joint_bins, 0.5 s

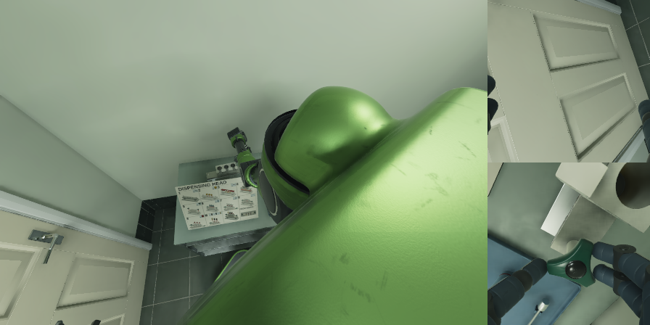R joints 37 30 48 -23 -111 -37, 447 -546 120, 0 0 -100, 100 -3 0, 41, tips 0 -28 145, 12 29 147, -12 30 147. L joints 36 -13 114 2 -96 -21, 427 422 208, 68 18 -71, -68 -18 -71, 126, tips 0 75 145, 12 -74 147, -12 -74 147. Torso joints 839. Base. Head -52 55. Camera 78 -58 1014, 35 -45 -82, -79 -61 0

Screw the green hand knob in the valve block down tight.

128 128 128 128 128 128 112 128 122 128 128 134 128 128 133 128 128 128 128 128 128 128 255 128 128 128 128 128 128 128 128 128 128 128 128 128 128 128
